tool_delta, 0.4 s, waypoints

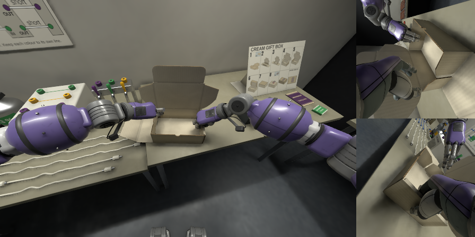R 120 477 353, 2 96 29, -100 1 2, 3, tips 15 41 124, 22 59 124, 7 59 123, -10 44 55. L -132 403 381, -8 67 74, -100 -1 -10, 47, tips 16 -43 123, 26 -104 125, 7 -105 126, -9 -30 78. Base. Head 0 50. Camera 521, 0 76 65, 100 0 0

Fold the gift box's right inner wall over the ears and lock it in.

R499500501500500500497t506539477i499485494m498485493r500500502 L500500501500500500504t499503501i497499500m497499499r500500500 B500500500 E501500
